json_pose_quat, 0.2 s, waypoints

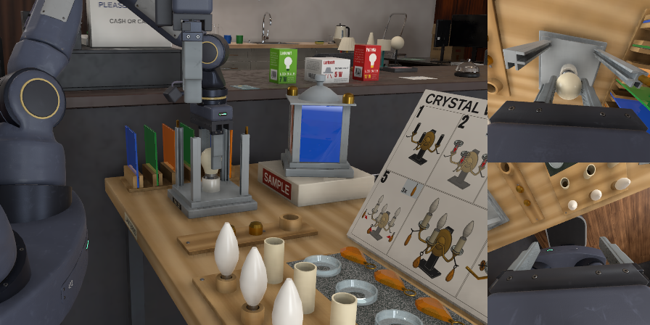R 343 -55 294, 0 0 -100, 0 -100 0, 110. L 394 319 95, 0 0 -100, -36 93 0, 43. Base. Camera 321 -772 382, 13 96 -26, 99 -12 2
{"right": {"position": [0.343, -0.055, 0.294], "rotation": [0.000, 1.000, 0.000, -0.001], "gripper": 0.110}, "left": {"position": [0.394, 0.319, 0.095], "rotation": [0.002, -0.183, 0.983, 0.000], "gripper": 0.043}, "base": [0.000, 0.000, 0.000]}

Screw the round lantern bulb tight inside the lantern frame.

{"right": {"position": [0.344, -0.055, 0.293]}, "left": {"position": [0.394, 0.319, 0.094], "rotation": [-0.001, -0.380, 0.925, 0.004], "gripper": 0.058}, "base": [0.001, 0.000, 0.000]}
